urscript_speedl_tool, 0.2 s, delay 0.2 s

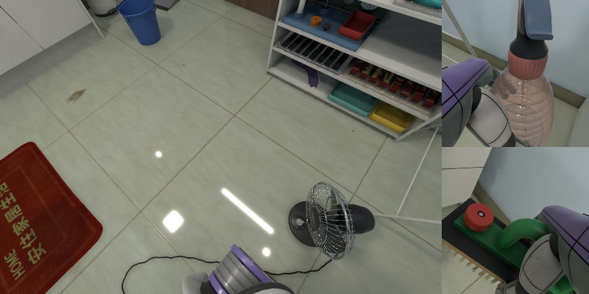R -168 602 -722, -1 100 0, -30 0 -95, 46, tips 17 10 124, 21 71 126, 5 71 125, -12 70 121. L 640 610 -248, 5 80 -60, -99 -4 -14, 81, tips 15 -1 124, 21 -96 125, 4 -97 125, -12 -90 122. Base. Camera 1013, -6 90 44, 100 6 0

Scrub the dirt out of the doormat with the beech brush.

speedl(in_tool([0.002, 0.000, 0.067, 0.00, 0.00, 0.00]), a=5) # right
rq_move(173) # right
set_thumb([0.000, 0.000, 0.000]) # right
set_index([0.000, 0.000, 0.000]) # right
set_middle([0.000, 0.000, 0.000]) # right
set_ring([0.000, 0.000, 0.000]) # right
speedl(in_tool([-0.037, -0.004, 0.057, 0.00, 0.00, 0.00]), a=5) # left
rq_move(81) # left
set_thumb([0.000, 0.000, 0.000]) # left
set_index([0.000, 0.000, 0.000]) # left
set_middle([0.000, 0.000, 0.000]) # left
set_ring([0.000, 0.000, 0.000]) # left
set_base([0.000, 0.000, 0.00])
